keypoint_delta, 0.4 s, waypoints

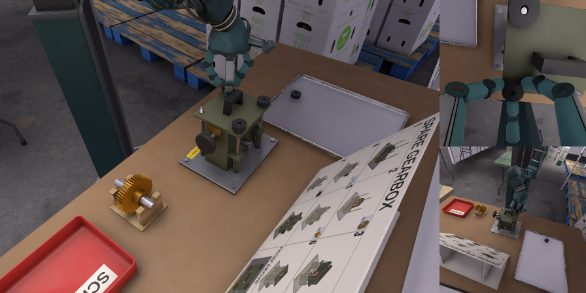R 23 408 622, 0 100 0, -86 0 -52, 29, tips 0 -23 150, 20 11 151, -20 11 150. Base. Camera 571, 1 70 71, 100 -1 0

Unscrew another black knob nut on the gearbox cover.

R501501501489500467509500534t500502500i498499499m503498499 B500500500
